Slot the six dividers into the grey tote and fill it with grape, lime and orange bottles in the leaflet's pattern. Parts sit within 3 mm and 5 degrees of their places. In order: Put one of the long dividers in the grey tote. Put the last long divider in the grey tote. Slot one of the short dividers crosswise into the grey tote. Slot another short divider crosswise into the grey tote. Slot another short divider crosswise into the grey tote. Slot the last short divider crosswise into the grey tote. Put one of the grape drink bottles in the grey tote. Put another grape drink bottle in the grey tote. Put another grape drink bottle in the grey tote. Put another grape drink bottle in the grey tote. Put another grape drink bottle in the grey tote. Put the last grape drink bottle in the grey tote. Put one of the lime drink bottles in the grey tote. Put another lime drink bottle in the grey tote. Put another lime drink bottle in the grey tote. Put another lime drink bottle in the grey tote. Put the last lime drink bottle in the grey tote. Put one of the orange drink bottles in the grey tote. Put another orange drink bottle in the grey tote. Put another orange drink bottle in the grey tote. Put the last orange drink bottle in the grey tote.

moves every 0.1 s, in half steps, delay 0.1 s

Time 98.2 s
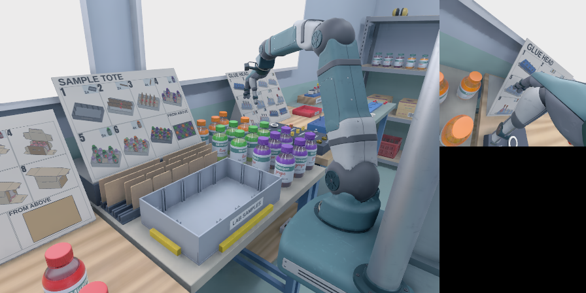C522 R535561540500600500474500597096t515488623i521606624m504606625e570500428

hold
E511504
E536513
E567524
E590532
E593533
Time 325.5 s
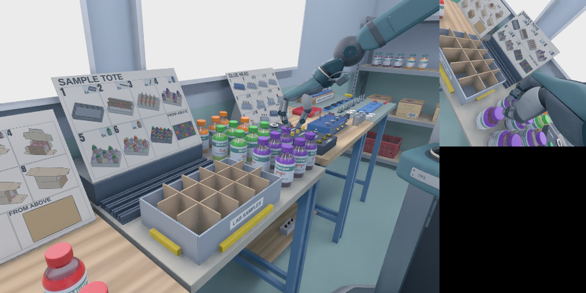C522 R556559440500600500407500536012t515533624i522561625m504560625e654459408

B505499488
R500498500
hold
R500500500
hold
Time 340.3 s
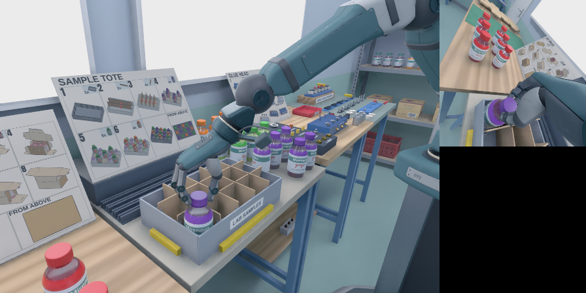C522 R491578368500600500402500479028t515523624i521566625m504565625e594483394

Rt500499500i500501500m500501500
Rt500497500i499503500m500503500
Rt500496500i499504500m500504500
Rt500490500i500512500m500512500
Rt500494500m500513500
Ri500507500m500508500
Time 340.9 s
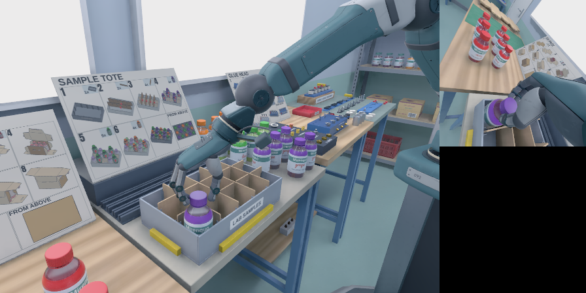C522 R491578368500600500402500479040t515517624i521573626m504571625e594483394

Ri500501500
Rt500501500
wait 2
R500496500
R500490500
R501480502
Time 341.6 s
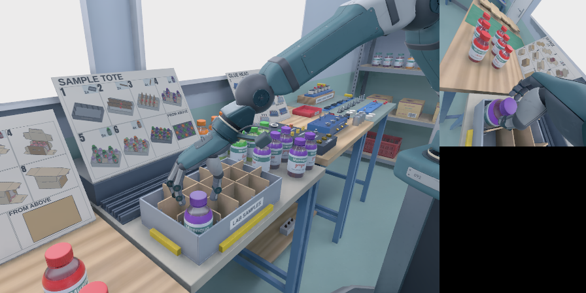C522 R491577368500600500402500479050t515514624i521579626m504579625e594483394

R501470502
R502460499
R503452501
R506448513500502500500
R513450529500504500500
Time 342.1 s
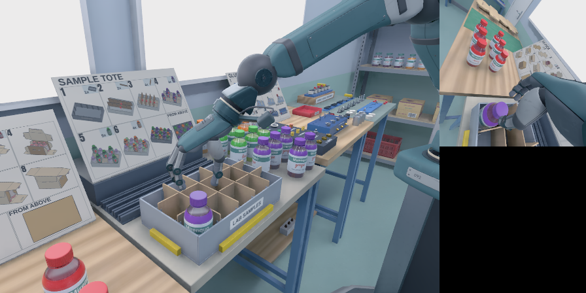C522 R491567369500600500402500480050t515514624i521579626m504579625e598480395

R527470552500508500500
R540490573500512500500
R543500583500514500500
R544502587499514498500
R544500585499516498500
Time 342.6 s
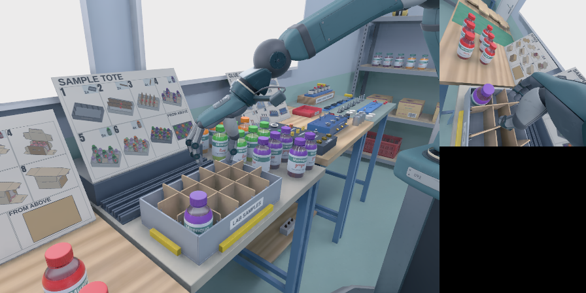C522 R500562386499600500401499489050t515514624i521579626m504579625e607472401

R544500585500516500500
R544500587502516499500
R544500587501516497500
R544500587501516497500
R544500587502518499500
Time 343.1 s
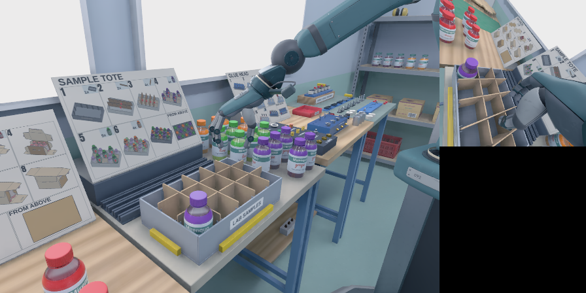C522 R511562408500600499400500505050t515514624i521579626m504579625e617467407

R544500587500518500500
R544500587500518500500
R542500587501518497500
R541498590501520497500
R543500589500520500500
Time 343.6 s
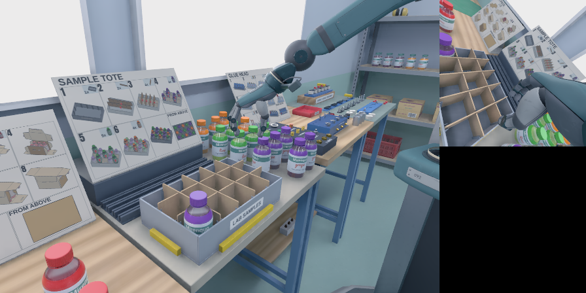C522 R524562433500600499403500524050t515514624i521579626m504579625e626463413

R543500589500520500500
R545500589502520499500
R544500587502520499500
R542506581500520500500
R537516570500518500500
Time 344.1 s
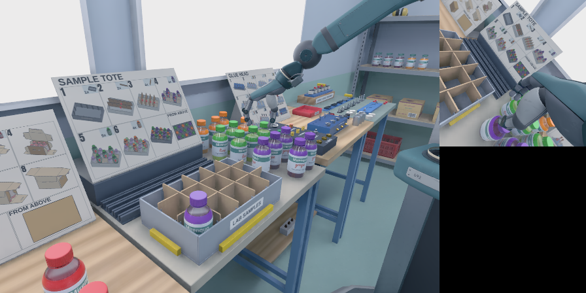C522 R534562453499600499408500540050t515514624i521579626m504579625e630462416

R523528547
R511534522
R504528507
R501518504500500500500
hold
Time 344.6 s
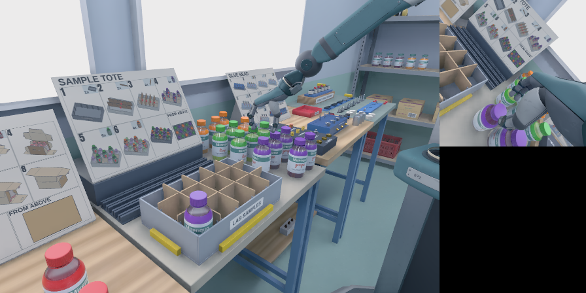C522 R538569461500600500411500546050t515514624i521579626m504579625e628463419

hold
hold
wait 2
R502504499
R502508499
R503516497
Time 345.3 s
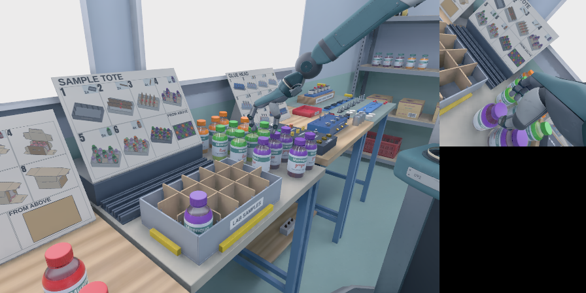C522 R538570462500600500411500546050t515514624i521579626m504579625e628464420

R503522497
R503524497
R502522499
R500522500
R500522500
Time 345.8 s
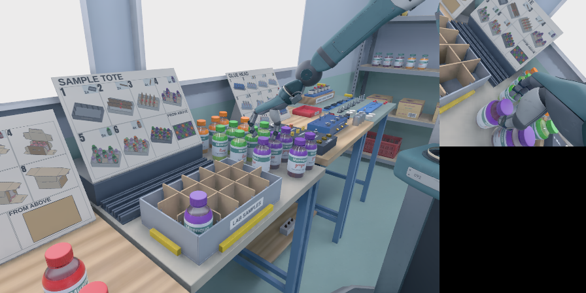C522 R539576461500600500411500546050t515514624i521579626m504579625e625465421

R500516500
R500508500
hold
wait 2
Rt500505500i500495500m501495500
hold
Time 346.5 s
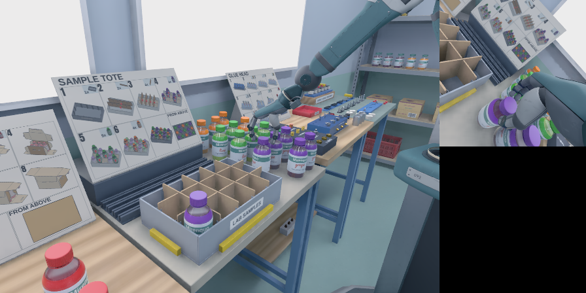C522 R539579461500600500411500546050t515514624i521579626m504579625e623466422

Rt500505500i500494500m500495500
Rt500504500i500494500m500495500
Rt500504500i500494500m500495500
Rt500504500i500494500m500495500
Rt500504500i500498500m500495500
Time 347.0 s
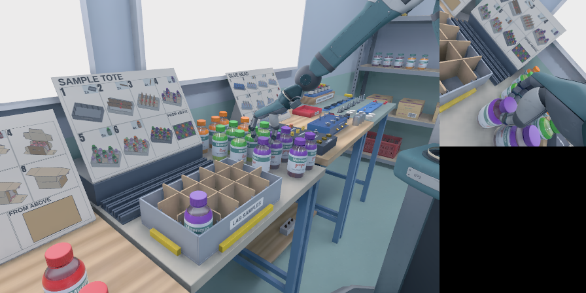C522 R539579461500600500411500546034t515521625i521570626m504571625e623466422

Rt500499500m500495500
Rt500499500m500495500
Rt501509498i500492498m500499499
Rt501518496i500488497m500498498
Rt501518496
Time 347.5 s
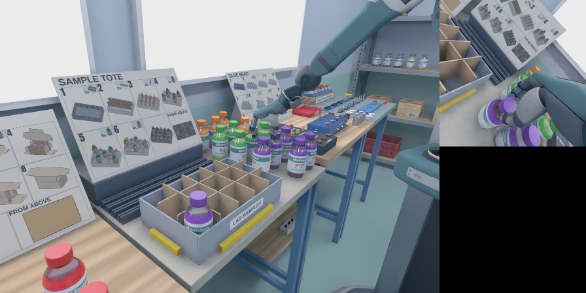C522 R539579461500600500411500546030t515521625i521568626m504566626e623466422

Rm500496498
Ri499489497m500496499
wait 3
R503496501
R503494501
R500486500t502517496i499488497
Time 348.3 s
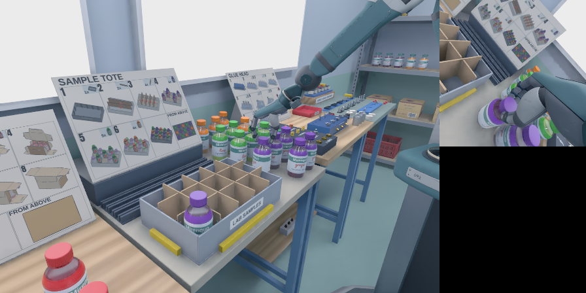C522 R539578461500600500411500546029t515523624i521568626m504567625e623465422

R500474500t503519495i499487496m500495498
R500456500t503521495i499485496m500494498
R500440500t503522494
R500432500
R499432498t502521494i500484495
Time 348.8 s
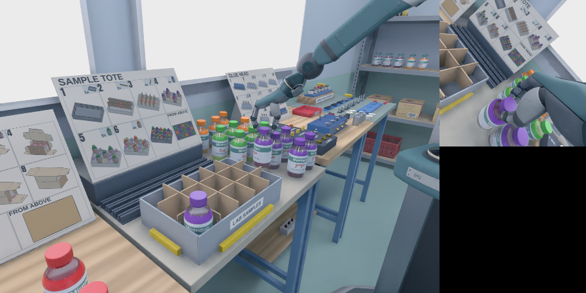C522 R539568461500600500411500546028t515524624i521568626m504566625e628463419

R496436493499498498500
R486438488500494500500
R471448474500490500500
R456462459500488500500
R444478449500486500500
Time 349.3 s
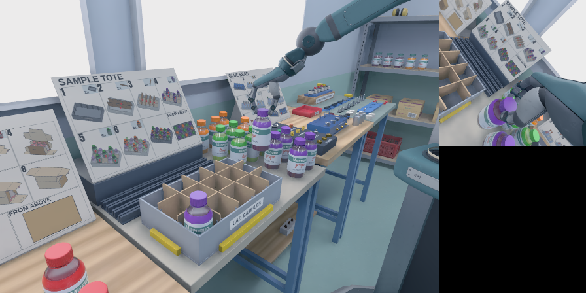C522 R534552457500600500409500541028t515524624i522568626m504566625e635461415

R440492443500484500500
R438496442500484500500
R438498442500486500500
R438498442500486500500
R438498442501486502500
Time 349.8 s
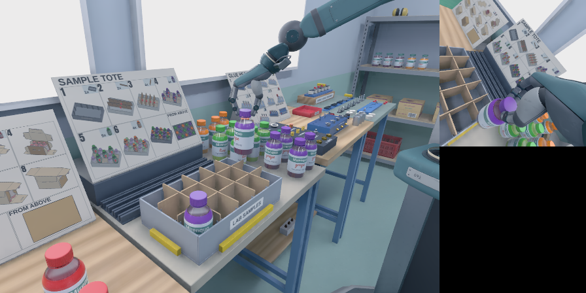C522 R519551442501600500404501528028t515524624i522568626m504566625e626463415

R438498442501486502500
R439498440498488501500
R439498440498488501500
R440498442501488502500
R440498442501488502500
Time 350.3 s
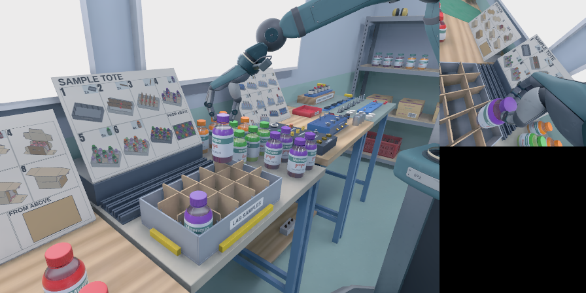C522 R502551427501600500401501516028t515524624i522568626m504566625e614468413

R440498442501488502500
R440498443500490500500
R440498443500490500500
R440498443501490502500
R440500443499490503500
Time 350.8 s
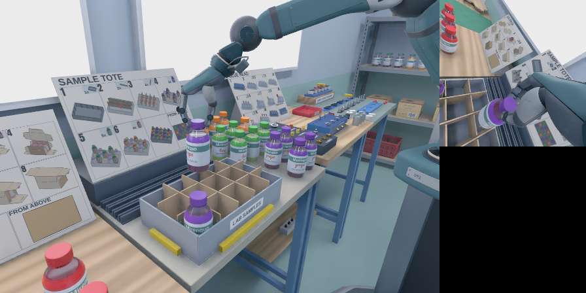C522 R486551412501600500400501505028t515524624i522567626m504566625e601476410

R454508454499494503500
R469516470501496502500
R487516485
R496512495
R501506497500500500500
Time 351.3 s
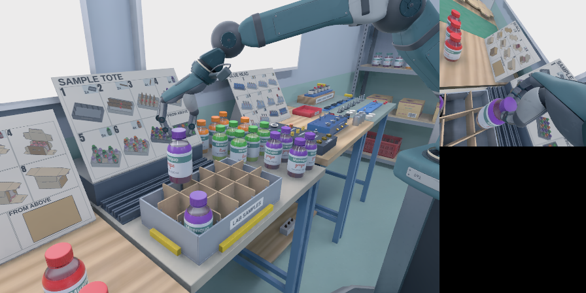C522 R477554403500600500400500500028t515524624i522567626m504566625e592484407

hold
hold
hold
R501500502
R499504503
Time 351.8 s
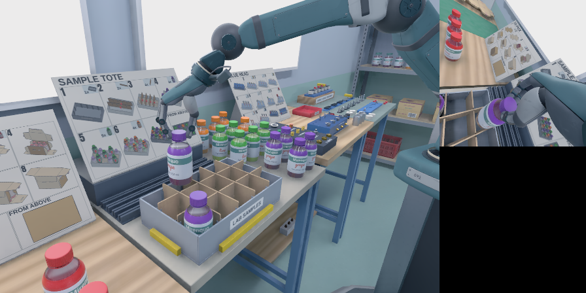C522 R477555403500600500400500500028t515524624i522567626m504566625e592484406

R498508501
R498508501
R500508500
R500510500
R500510500
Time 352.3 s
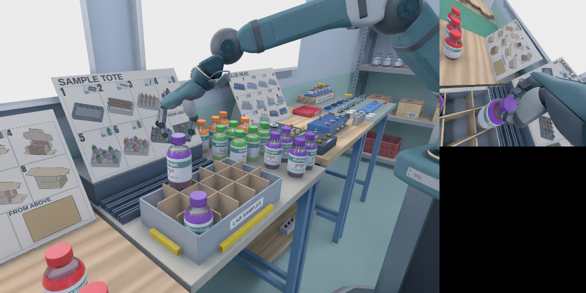C522 R476557403500600500400500500028t515524624i522567626m504566625e591485407

R502510499
R502508499
R500508500
R500510500
R503510501
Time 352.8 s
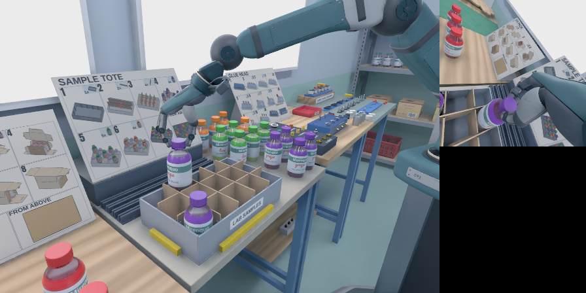C522 R476561403500600500400500500028t515524624i522567626m504566625e591486407

R503508501
R500508500
R500510500
R500510500
R500508500
